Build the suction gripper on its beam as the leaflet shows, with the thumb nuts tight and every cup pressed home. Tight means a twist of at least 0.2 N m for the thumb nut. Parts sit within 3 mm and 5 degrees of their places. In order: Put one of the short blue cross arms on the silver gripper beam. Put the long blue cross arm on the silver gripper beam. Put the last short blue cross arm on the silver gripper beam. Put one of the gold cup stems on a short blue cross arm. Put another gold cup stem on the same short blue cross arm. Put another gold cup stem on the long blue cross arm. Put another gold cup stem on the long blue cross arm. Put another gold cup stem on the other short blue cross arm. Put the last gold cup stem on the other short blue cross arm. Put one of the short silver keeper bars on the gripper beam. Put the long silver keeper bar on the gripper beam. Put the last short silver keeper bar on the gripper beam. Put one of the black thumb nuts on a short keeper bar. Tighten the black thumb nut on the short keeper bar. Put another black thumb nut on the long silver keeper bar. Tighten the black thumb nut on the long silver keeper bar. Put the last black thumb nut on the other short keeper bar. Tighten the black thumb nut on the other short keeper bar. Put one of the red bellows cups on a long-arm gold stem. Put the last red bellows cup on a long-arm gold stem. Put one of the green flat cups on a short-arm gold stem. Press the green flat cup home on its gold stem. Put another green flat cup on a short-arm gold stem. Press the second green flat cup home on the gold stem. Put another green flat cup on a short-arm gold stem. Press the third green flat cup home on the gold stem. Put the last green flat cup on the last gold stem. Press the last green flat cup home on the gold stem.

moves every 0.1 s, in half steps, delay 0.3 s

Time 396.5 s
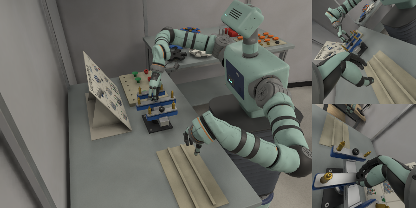C536 R494661482498600499456498410020t511523605i519555606m504556605e514621576 L528659399500600501531501405036t513485604i518436605m503437605e600643370

R502498500500534500500
R502496500500534500500
R502496502500534500500
R502498502500536502500
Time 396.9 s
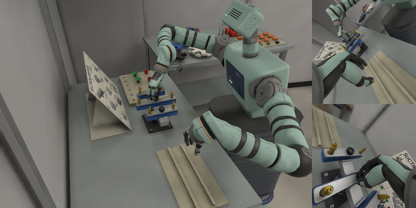C536 R494661483497600499431498427020t511523605i519555606m503555605e515615573 L528658399500600501531501405036t513485604i518436605m503437605e600643370

R502496500500536502500
R502496500500534500500
R500496500502534500500
R502496500502534500500
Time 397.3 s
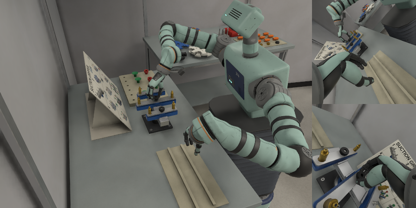C536 R495661484497600500416497445019t511523605i519555606m503555605e516611570 L528659399500600501531501405036t513485604i518436605m503437605e600643370

R502496500500534500500
R502496502500534500500
R502496502500534500500
R502496500500536500500
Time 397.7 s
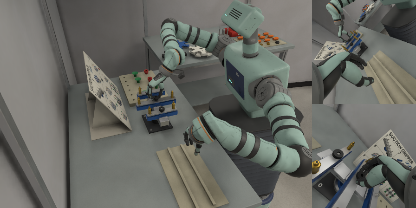C536 R495661484497600501404498472020t511523605i518555606m503555605e517605562 L528659399500600501531501405036t513485604i518436605m503437605e600643370

R500496500502536500500
R500498502502534500500
R502498502500534500500
R502496500500534500500
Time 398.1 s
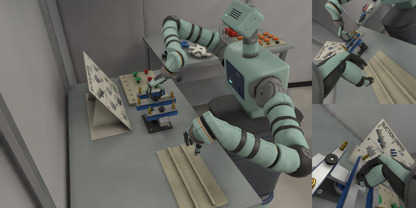C536 R496661484498600501400498498020t511523605i518556606m503555605e520599555 L528658399500600501531501405036t513485604i518436605m503437605e600643370

R502496502500534500500
R502498502500534500500t502503500
R502498500500536500500t503505499m501498499
R500496502502534500500t504507499m501497499
